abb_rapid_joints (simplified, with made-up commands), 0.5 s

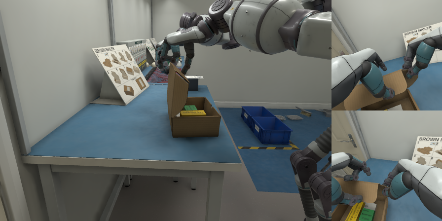R joints 93 34 -69 99 59 -57 72, 798 60 195, -10 57 -82, 99 6 -8, 2, tips 21 43 154, 30 63 155, 5 67 155. L joints 89 51 -64 117 33 -68 77, 782 144 213, 27 -25 -93, -96 -15 -24, 48, tips 20 -7 153, 21 -97 155, 8 -54 93. Torso joints 449. Base. Camera 740 998 332, 7 -94 -32, -100 -7 0
T_ROB_R: MoveAbsJ [93.5,33.9,-68.6,99.0,58.5,-57.0,72.4], v10, fine, tool0;
T_ROB_R: g_MoveTo 1.9;
T_ROB_R: Set_thumb [20.7,42.6,153.9];
T_ROB_R: Set_index [30.4,62.9,155.1];
T_ROB_R: Set_middle [5.4,66.8,154.9];
T_ROB_L: MoveAbsJ [88.5,51.3,-64.2,116.6,33.4,-68.0,77.4], v10, fine, tool0;
T_ROB_L: g_MoveTo 48.3;
T_ROB_L: Set_thumb [20.0,-7.0,152.8];
T_ROB_L: Set_index [21.2,-97.2,154.9];
T_ROB_L: Set_middle [8.5,-54.3,92.9];
Set_torso [448.9];
Set_base [0.0,0.0,0.0];

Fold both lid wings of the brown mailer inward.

T_ROB_R: MoveAbsJ [93.5,33.9,-68.6,99.0,58.6,-57.1,72.3], v10, fine, tool0;
T_ROB_R: g_MoveTo 23.7;
T_ROB_R: Set_thumb [20.6,33.0,154.0];
T_ROB_R: Set_index [30.3,81.1,153.7];
T_ROB_R: Set_middle [5.4,78.1,154.9];
T_ROB_L: MoveAbsJ [88.3,51.2,-64.2,116.4,32.8,-67.7,77.5], v10, fine, tool0;
T_ROB_L: g_MoveTo 33.6;
T_ROB_L: Set_thumb [21.0,-22.5,152.9];
T_ROB_L: Set_index [21.2,-97.5,154.9];
T_ROB_L: Set_middle [8.4,-54.5,93.1];
Set_base [0.0,0.1,0.0];
